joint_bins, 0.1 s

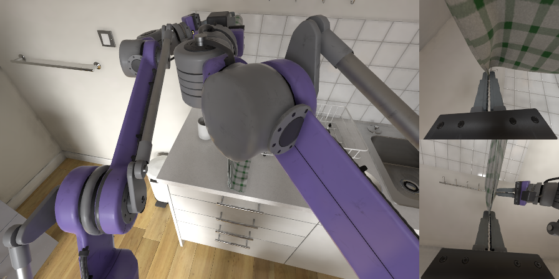R joints -44 -4 66 -96 43 89, 514 85 590, 100 2 1, -2 100 -10, 3. L joints 12 28 70 105 64 -1, 701 107 558, 62 -76 19, 0 -24 -97, 3. Torso joints 332. Camera 37 18 707, 71 16 -69, 22 -98 0

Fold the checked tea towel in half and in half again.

126 129 132 128 128 126 0 131 129 131 126 131 128 15 128
